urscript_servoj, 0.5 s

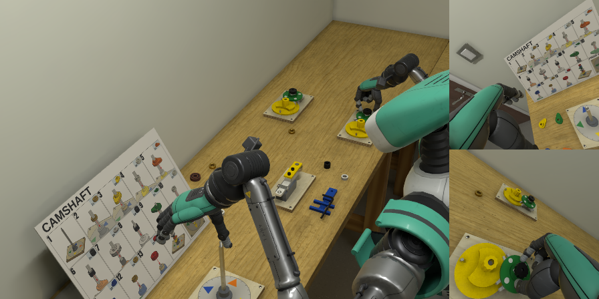R joints 2 52 45 112 56 -88 3, 441 -537 57, 1 -1 -100, 98 -21 1, 18, tips 11 24 125, 18 70 125, 6 44 70, -10 40 63, -21 40 57. L joints 127 91 -63 112 87 -105 32, 408 433 303, 0 0 -100, -97 -26 0, 96, tips 15 12 123, 21 -106 124, 4 -106 125, -13 -107 122, -28 -104 102. Torso joints 151. Base. Camera -103 1050 1059, 47 -67 -57, -83 -55 -4
servoj([0.0366, 0.9020, 0.7851, 1.9461, 0.9846, -1.5429, 0.0493]) # right
rq_move(207) # right
set_thumb([0.011, 0.024, 0.125]) # right
set_index([0.018, 0.070, 0.125]) # right
set_middle([0.006, 0.044, 0.070]) # right
set_ring([-0.010, 0.040, 0.063]) # right
set_little([-0.021, 0.040, 0.057]) # right
servoj([2.2139, 1.5847, -1.0983, 1.9597, 1.5146, -1.8405, 0.5628]) # left
rq_move(0) # left
set_thumb([0.015, 0.012, 0.123]) # left
set_index([0.021, -0.106, 0.124]) # left
set_middle([0.004, -0.106, 0.125]) # left
set_ring([-0.013, -0.107, 0.122]) # left
set_little([-0.028, -0.104, 0.102]) # left
set_torso([0.151])
set_base([0.000, 0.000, 0.0000])

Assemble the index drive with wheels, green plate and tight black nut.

rq_move(255) # right
set_thumb([0.005, 0.041, 0.124]) # right
set_index([0.026, 0.053, 0.123]) # right
set_middle([0.006, 0.044, 0.069]) # right
set_base([0.000, 0.000, 0.0002])
